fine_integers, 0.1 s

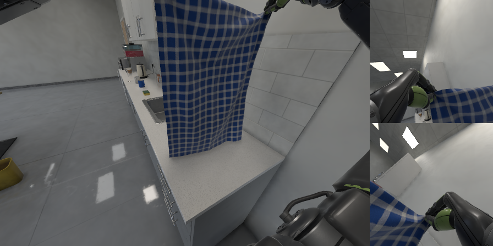R 480 -588 623, 79 -36 -49, 45 -19 87, 0, tips 18 42 124, 22 52 126, 6 47 126, -13 47 122, -27 49 109. L 480 -183 640, 65 -69 -32, -44 -1 -90, 0, tips 13 -42 124, 22 -50 126, 5 -48 126, -12 -47 122, -28 -49 110. Head -28 33. Camera 101 -46 524, 74 -39 -55, -47 -88 0
47967,-58764,62341,18078,11796,6804,0,1843,4191,12408,2182,5224,12626,585,4688,12565,-1263,4655,12205,-2718,4893,10902,48035,-18294,64049,-12339,20190,-16646,0,1333,-4217,12370,2160,-5021,12565,455,-4807,12565,-1244,-4671,12191,-2755,-4862,10966,-4884,5772

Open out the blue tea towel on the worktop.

48088,-59059,61818,18332,11616,6839,0,2049,7726,10412,1864,2770,11476,485,3663,11948,-1261,4729,12203,-2751,4926,10925,48090,-18234,64416,-12309,20081,-16485,0,2036,-7781,10323,1812,-2770,11377,499,-3667,11956,-1243,-4741,12189,-2747,-4859,10966,-4883,5791
